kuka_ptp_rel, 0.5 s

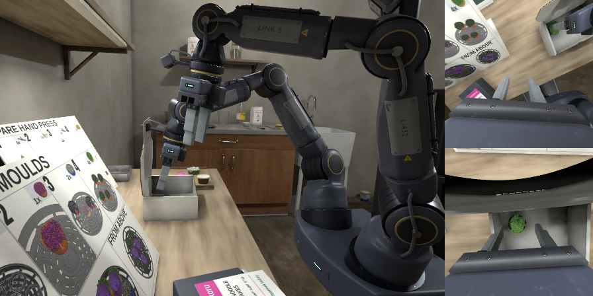R joints -20 37 -7 76 -21 58 20, 593 -128 95, 26 1 -97, 3 -100 0, 69. L joints -26 24 -2 66 -16 88 -7, 503 111 262, 14 -9 -99, -50 -87 0, 40. Torso joints 380. Base. Camera 515 718 346, -11 -98 -17, -99 11 3

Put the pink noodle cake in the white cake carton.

R: PTP_REL {A1 5.38, A2 -6.49, A3 -1.76, A4 2.69, A5 0.89, A6 0.92, A7 -3.66}
